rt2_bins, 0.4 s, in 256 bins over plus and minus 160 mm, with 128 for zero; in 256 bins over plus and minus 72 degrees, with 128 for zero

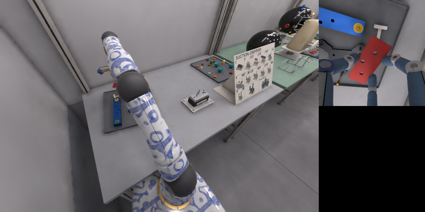R 644 13 117, 10 0 -99, 87 -48 9, 45, tips 0 -35 147, 23 16 145, -24 15 145. Base. Head -30 47. Camera 9 111 554, 59 -34 -73, -50 -87 0

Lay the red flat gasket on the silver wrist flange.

0 108 102 135 130 130 101 201 128 128 128 129 127 128 128 128 128 128 128 128 128 128
